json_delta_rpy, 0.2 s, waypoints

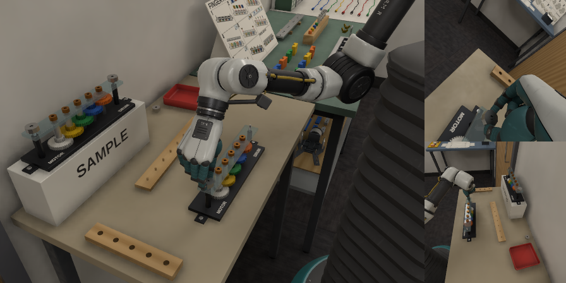R 508 -206 87, 0 0 -100, 77 63 0, 9, tips 14 29 124, 16 61 125, 7 44 67, -10 40 59, -21 40 54. Base. Camera 765 300 608, -38 -71 -59, -88 47 0

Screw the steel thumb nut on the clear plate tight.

{"arm": {"position": {"x": -0.6, "y": 1.2, "z": 0.1}, "rotation": {"roll": 0.1, "pitch": 0.1, "yaw": -1.2}, "grip": 0.00, "thumb": {"thumb_x": 5.4, "thumb_y": 37.2, "thumb_z": -17.9}, "index": {"index_x": 7.1, "index_y": -35.5, "index_z": -20.0}, "middle": {"middle_x": 0.0, "middle_y": 0.0, "middle_z": -2.5}, "ring": {"ring_x": -0.1, "ring_y": 0.5, "ring_z": -1.4}, "little": {"little_x": 0.2, "little_y": -0.1, "little_z": -0.7}}}
